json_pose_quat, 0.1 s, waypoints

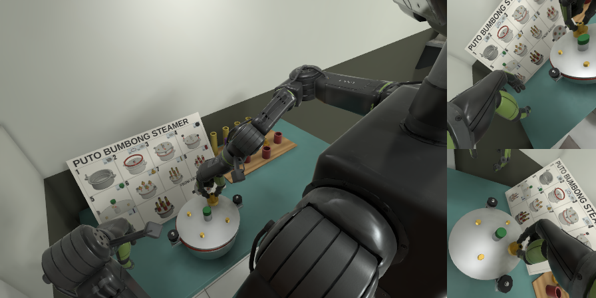R 389 109 946, 0 0 -100, 74 67 0, 1, tips 11 36 124, 19 60 125, 7 44 69, -10 42 62, -21 40 56. L 369 369 972, 0 0 -100, -93 36 0, 41, tips 15 -19 124, 23 -75 125, 6 -75 125, -10 -40 66, -22 -39 60. Base. Camera 11 356 1470, 61 -49 -62, -66 -75 -6
{"right": {"position": [0.389, 0.109, 0.946], "rotation": [0.002, 0.406, 0.914, 0.001], "gripper": 0.001, "thumb": [0.011, 0.036, 0.124], "index": [0.019, 0.060, 0.125], "middle": [0.007, 0.044, 0.069], "ring": [-0.010, 0.042, 0.062], "little": [-0.021, 0.040, 0.056]}, "left": {"position": [0.369, 0.369, 0.972], "rotation": [0.001, -0.568, 0.823, 0.000], "gripper": 0.041, "thumb": [0.015, -0.019, 0.124], "index": [0.023, -0.075, 0.125], "middle": [0.006, -0.075, 0.125], "ring": [-0.010, -0.040, 0.066], "little": [-0.022, -0.039, 0.060]}, "base": [0.000, 0.000, 0.000]}

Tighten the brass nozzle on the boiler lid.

{"right": {"position": [0.389, 0.108, 0.947], "rotation": [0.001, 0.412, 0.911, -0.002], "gripper": 0.000, "thumb": [0.016, 0.034, 0.124], "index": [0.016, 0.061, 0.125], "middle": [0.007, 0.044, 0.068], "little": [-0.021, 0.040, 0.055]}, "left": {"rotation": [0.002, -0.572, 0.820, 0.001], "gripper": 0.040, "index": [0.023, -0.074, 0.125], "ring": [-0.010, -0.040, 0.065], "little": [-0.021, -0.039, 0.060]}, "base": [0.000, 0.001, 0.000]}
